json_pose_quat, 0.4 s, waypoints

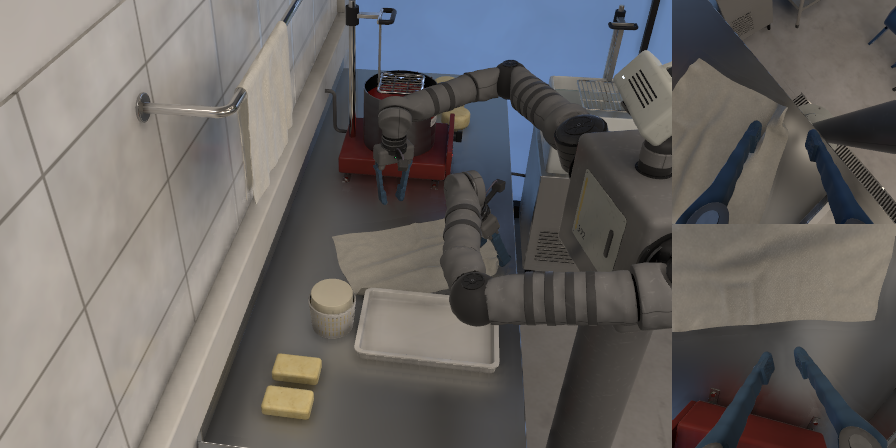R 410 -519 75, 0 0 -100, 97 23 0, 32. L 207 -257 74, -42 -20 -88, -44 90 0, 70. Camera 731 1034 1168, -9 -80 -60, -99 12 -2
{"right": {"position": [0.410, -0.519, 0.075], "rotation": [0.003, 0.619, 0.786, 0.000], "gripper": 0.032}, "left": {"position": [0.207, -0.257, 0.074], "rotation": [0.235, 0.219, -0.946, 0.054], "gripper": 0.070}}

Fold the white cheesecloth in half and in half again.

{"left": {"position": [0.212, -0.284, 0.048], "rotation": [0.223, 0.197, -0.954, 0.045], "gripper": 0.056}}
